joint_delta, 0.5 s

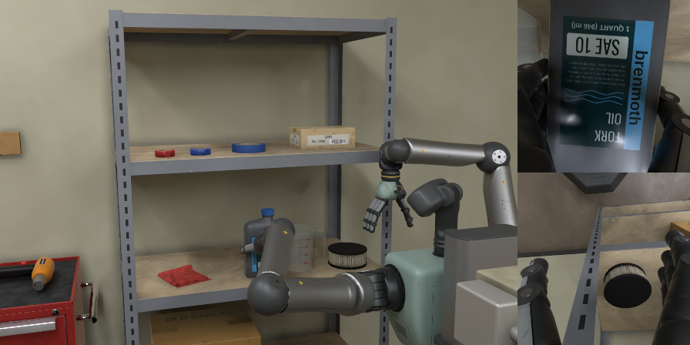R joints 169 3 -105 91 -85 79 80, 303 36 189, 0 0 -100, 0 100 0, 126, tips 0 -75 145, 23 74 147, 0 74 147, -23 74 147. L joints 68 117 -36 139 -48 -1 37, 473 421 92, 90 -6 -44, 6 100 0, 106, tips 0 63 146, 23 -62 147, 0 -62 147, -23 -66 148. Torso joints 505. Camera -1202 902 623, 95 -27 -15, -27 -96 -1

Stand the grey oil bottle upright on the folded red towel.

R500500501500500500500500 L460483600436438546504485t500472501i500519502m500517502r500508502
